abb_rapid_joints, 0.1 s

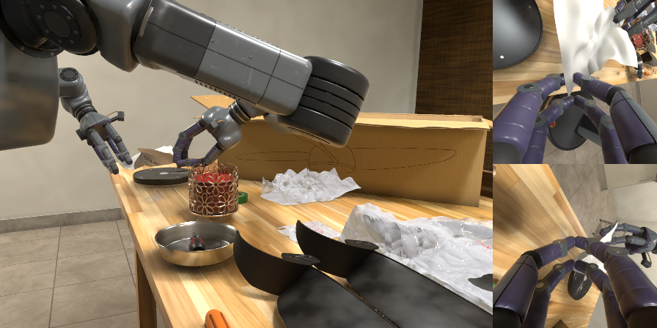R joints 36 63 -48 101 -63 71 103, 519 -110 117, -13 76 -63, -5 63 77, 0, tips 23 -6 177, 22 7 178, -22 7 176, -22 -7 178. L joints 40 64 -48 120 108 -68 88, 518 96 89, -13 -71 -69, -64 -47 60, 0, tips 22 4 177, 22 -11 177, -22 -8 177, -22 5 177. Torso joints 541. Camera -379 -660 296, 91 38 -18, 39 -92 0
T_ROB_R: MoveAbsJ [35.8,63.4,-48.2,101.2,-62.9,71.2,103.3], vmax, fine, tool0;
T_ROB_R: g_MoveTo 0.0;
T_ROB_R: Set_thumb [22.5,-6.0,176.6];
T_ROB_R: Set_index [22.1,6.8,177.7];
T_ROB_R: Set_middle [-22.1,7.0,175.8];
T_ROB_R: Set_ring [-22.1,-7.4,178.3];
T_ROB_L: MoveAbsJ [39.8,63.7,-48.4,119.6,108.3,-68.4,87.9], vmax, fine, tool0;
T_ROB_L: g_MoveTo 0.0;
T_ROB_L: Set_thumb [22.1,4.0,176.8];
T_ROB_L: Set_index [22.1,-11.4,177.5];
T_ROB_L: Set_middle [-22.1,-7.6,176.7];
T_ROB_L: Set_ring [-22.1,5.1,177.2];
Set_torso [541.1];

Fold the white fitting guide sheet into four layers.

T_ROB_R: MoveAbsJ [37.8,61.6,-49.7,99.8,-65.8,72.4,105.5], vmax, fine, tool0;
T_ROB_R: g_MoveTo 0.5;
T_ROB_R: Set_thumb [22.5,13.1,166.6];
T_ROB_R: Set_index [22.1,-23.2,161.6];
T_ROB_R: Set_middle [-22.1,-18.1,162.8];
T_ROB_R: Set_ring [-22.1,22.7,160.5];
T_ROB_L: MoveAbsJ [38.5,64.9,-48.7,120.4,109.2,-66.7,92.3], vmax, fine, tool0;
T_ROB_L: Set_thumb [22.6,-19.1,164.4];
T_ROB_L: Set_index [22.1,22.7,158.3];
T_ROB_L: Set_middle [-22.1,24.3,158.3];
T_ROB_L: Set_ring [-22.1,-27.3,157.8];
